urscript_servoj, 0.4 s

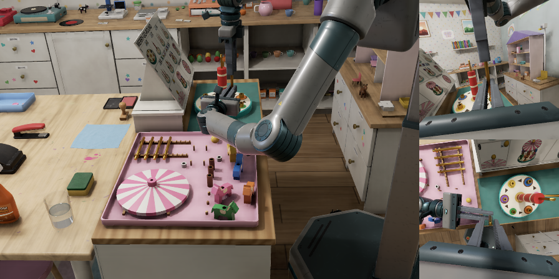R joints 76 1 -84 91 -104 95 75, 531 121 1001, 0 0 -100, 24 -97 0, 26. L joints 12 41 -36 91 140 -48 75, 532 119 925, 25 -97 0, -97 -25 0, 9. Torso joints 825. Base. Camera -224 1376 1570, 49 -71 -50, -84 -54 -5
servoj([1.3224, 0.0198, -1.4732, 1.5914, -1.8223, 1.6656, 1.3023]) # right
rq_move(204) # right
servoj([0.2155, 0.7073, -0.6340, 1.5925, 2.4460, -0.8460, 1.3140]) # left
rq_move(238) # left
set_torso([0.825])
set_base([0.000, 0.000, 0.0000])

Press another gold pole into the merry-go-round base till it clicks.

servoj([1.3121, 0.0203, -1.4814, 1.5873, -1.8333, 1.6554, 1.2988]) # right
rq_move(255) # left
